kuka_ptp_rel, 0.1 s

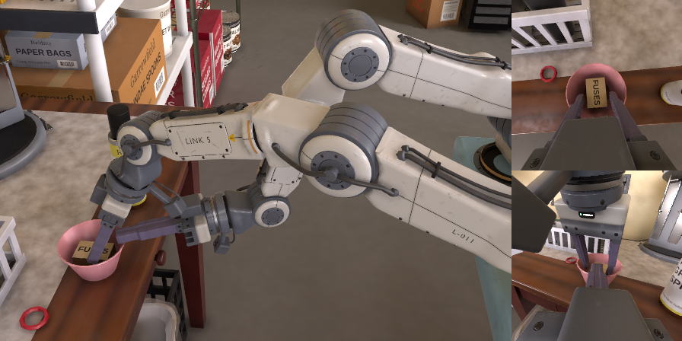R joints -14 60 104 -4 -67 1, 916 -9 816, 95 30 -12, 30 -95 0, 0. L joints -18 65 45 -11 46 24, 956 -1 800, 44 0 -90, 0 -100 0, 49. Torso joints 580. Camera 609 671 1502, 10 -78 -61, -99 -12 -1

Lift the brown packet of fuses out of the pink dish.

L: PTP_REL {A1 0.10, A2 0.19, A3 -0.14, A4 0.04, A5 -0.07, A6 -0.11}
